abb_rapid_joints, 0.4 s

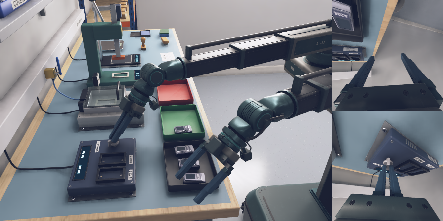R joints -21 197 197 6 -50 -9, 929 189 69, 57 30 -76, -47 88 -1, 8. L joints 23 69 73 0 -40 0, 721 449 97, 71 29 -64, -38 92 0, 80. Torso joints 663. Camera 810 955 638, -6 -85 -53, -100 8 -2
T_ROB_R: MoveAbsJ [-21.2,196.8,196.8,5.7,-49.8,-9.4], vmax, fine, tool0;
T_ROB_R: g_MoveTo 7.8;
T_ROB_L: MoveAbsJ [22.6,69.2,73.3,0.1,-40.0,0.0], vmax, fine, tool0;
T_ROB_L: g_MoveTo 80.0;
Set_torso [662.9];

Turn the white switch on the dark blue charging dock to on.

T_ROB_R: MoveAbsJ [-24.8,198.2,198.2,-12.3,-51.0,18.5], vmax, fine, tool0;
T_ROB_R: g_MoveTo 0.0;
T_ROB_L: MoveAbsJ [22.6,69.0,73.1,0.1,-40.0,-0.1], vmax, fine, tool0;
